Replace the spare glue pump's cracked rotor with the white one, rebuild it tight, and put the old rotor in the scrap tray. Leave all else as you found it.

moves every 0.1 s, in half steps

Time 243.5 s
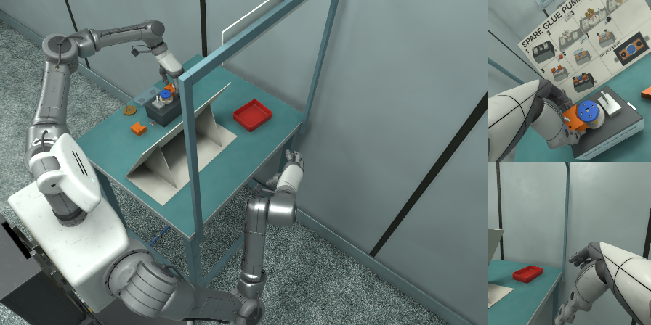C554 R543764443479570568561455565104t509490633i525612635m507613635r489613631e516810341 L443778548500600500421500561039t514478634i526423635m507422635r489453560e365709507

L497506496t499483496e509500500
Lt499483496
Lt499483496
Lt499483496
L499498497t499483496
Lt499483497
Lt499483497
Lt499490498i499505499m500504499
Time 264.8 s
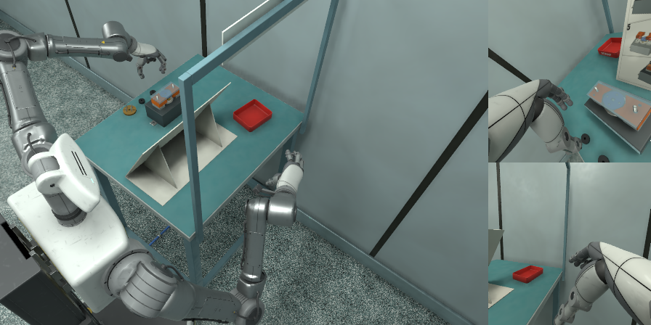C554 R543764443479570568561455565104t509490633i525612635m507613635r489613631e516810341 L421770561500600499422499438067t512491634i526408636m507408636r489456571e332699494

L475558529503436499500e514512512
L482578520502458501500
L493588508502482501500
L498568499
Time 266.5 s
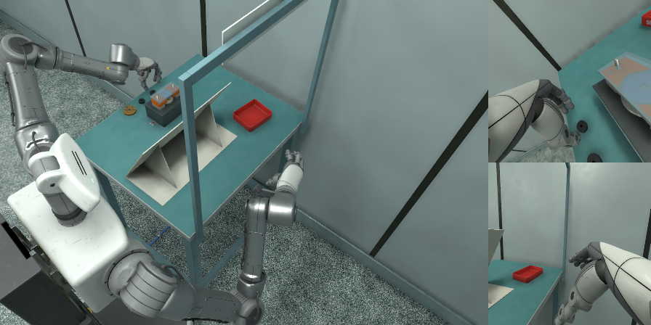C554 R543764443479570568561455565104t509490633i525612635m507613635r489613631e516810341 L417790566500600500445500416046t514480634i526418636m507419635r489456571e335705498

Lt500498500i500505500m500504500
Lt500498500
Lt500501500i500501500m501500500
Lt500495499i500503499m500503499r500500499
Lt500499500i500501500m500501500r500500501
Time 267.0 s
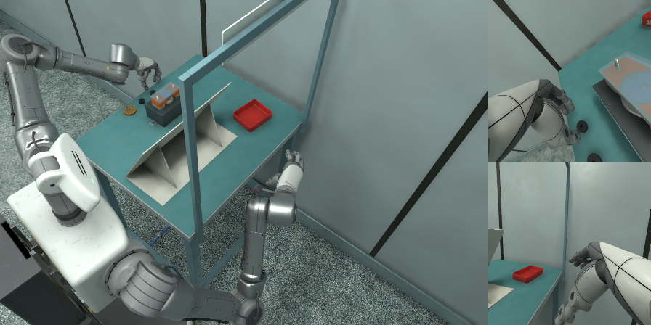C554 R543764443479570568561455565104t509490633i525612635m507613635r489613631e516810341 L417790566500600500445500416039t514477634i525422635m507423635r489456571e335705498

L500516496t500498500i500502500m500501500r499500500
L500546496t500491499i500505499m500504499r500500498
L500556496t500499500i500501500m500501500r500500499
L499544497i500498500m500498500r500500501
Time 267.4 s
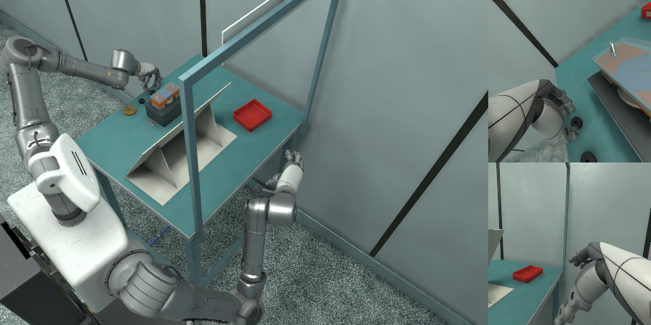C554 R543764443479570568561455565104t509490633i525612635m507613635r489613631e516810341 L417798566499600500445499416029t515471633i525427635m507426634r489456570e337708500

L499522497t499505501m500497501
L499506497r500500501
hold
hold
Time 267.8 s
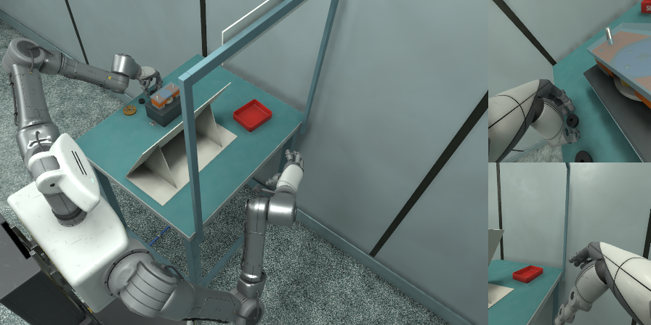C554 R543764443479570568561455565104t509490633i525612635m507613635r489613631e516810341 L417801566500600500445500416037t514476634i526423635m507423635r489456571e337710500

Lt500499500i500499500
Lt501495500i500503500m500504500
Lt501494500i500504500m500505500
Lt501495500m500505500
Lt501496500i500504500m500505500
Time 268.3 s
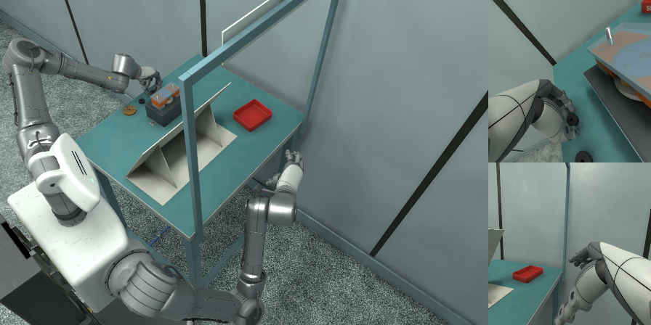C554 R543764443479570568561455565104t509490633i525612635m507613635r489613631e516810341 L417801566500600500445500416026t515470634i526427635m507428635r489456571e337710500

Lt501496500i500504500m500505500
Li500504500m500505500
Lt500499500i500504500m500506500
Lt500501500i500502500m500500499
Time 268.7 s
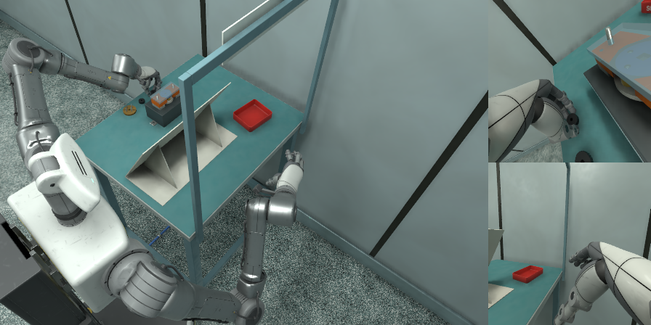C554 R543764443479570568561455565104t509490633i525612635m507613635r489613631e516810341 L417801566500600500445500416021t515469635i526431635m507433636r489456571e337710500

Lt501493498m500503498r500500499
Lt502485496i499503499m500505498r500500497
Lt502481494i499506498m499508497
Lt501483495i499508497r500500497
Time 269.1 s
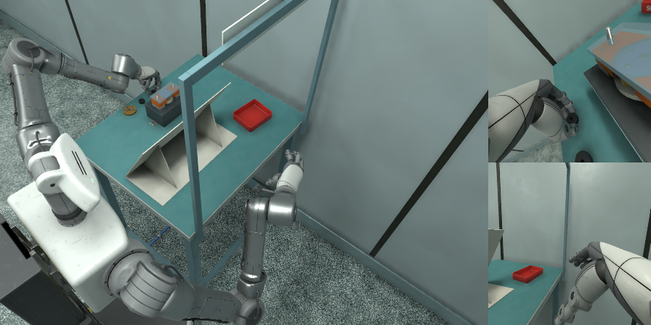C554 R543764443479570568561455565104t509490633i525612635m507613635r489613631e516810341 L417801566500600500445500416018t516466634i526430635m506433635r489456569e337710500

Lt501484495i499509497m499509496r500500497
Lt500490498i499506499m500507498r500500497
Lt500490498i499506499r500500497
Lt500489497m500506498r500499497
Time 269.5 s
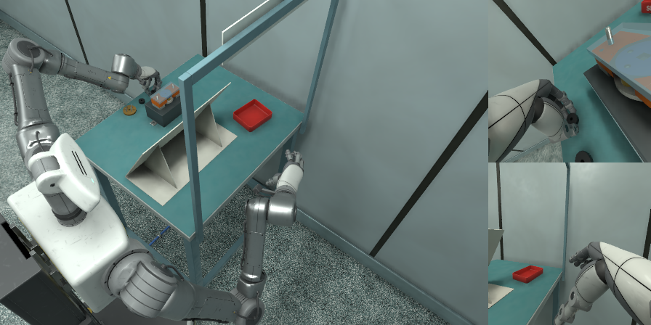C554 R543764443479570568561455565104t509490633i525612635m507613635r489613631e516810341 L417801566500600500445500416018t516467634i526431635m506433636r489456565e337710500

Lt501488497r500499497
Lt501488496i499505498r500499497
Lt501488496
Lt500488497r500499498
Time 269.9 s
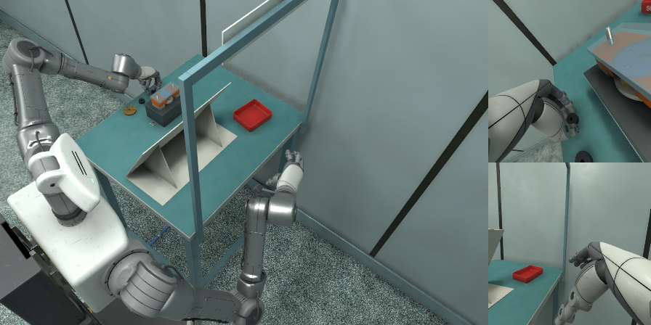C554 R543764443479570568561455565104t509490633i525612635m507613635r489613631e516810341 L417801566500600500445500416018t516467634i526431635m506433636r489455561e337710500

L500482496t500489497
L500458496t500489497r500498499e501478494
L499428497t500489497
L502402496t500488497i499506499
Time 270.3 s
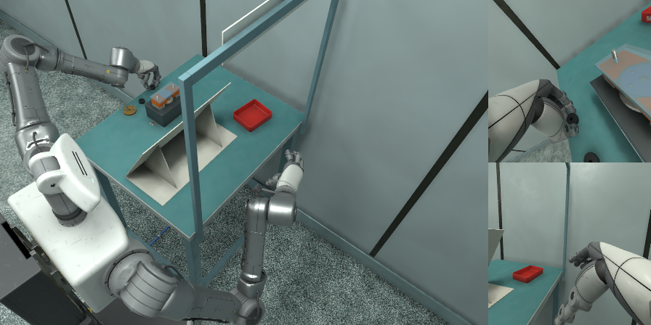C554 R543764443479570568561455565104t509490633i525612635m507613635r489613631e516810341 L417793566500600500445500416018t516467634i526431635m506433636r489453560e336706498

L506390494500490500500t500486496i499507498m500507497
L512392491500476500500t501484495i499508498
L523414483500454500500t501483495m500508497e522472501
L533446477499434502500t500483495e551472514
